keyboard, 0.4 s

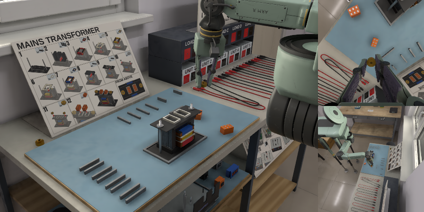R 143 381 965, -5 99 12, -100 -5 -7, 22. Base. Camera 512, 0 44 90, 100 0 0

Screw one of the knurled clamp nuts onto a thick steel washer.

> a29 r19 s79 k3 q26 l3 x22
